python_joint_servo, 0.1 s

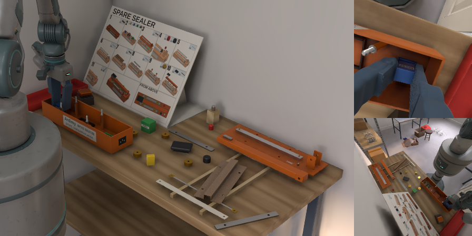R joints -46 47 112 0 21 37, 382 358 41, 0 0 -100, -15 99 0, 24. Torso joints 255. Base. Camera -418 -1144 895, 58 67 -47, 77 -64 4
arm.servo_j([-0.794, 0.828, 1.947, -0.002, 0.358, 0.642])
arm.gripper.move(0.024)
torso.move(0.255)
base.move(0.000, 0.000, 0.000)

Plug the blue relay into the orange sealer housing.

arm.servo_j([-0.794, 0.838, 1.941, 0.005, 0.360, 0.637])
arm.gripper.move(0.000)
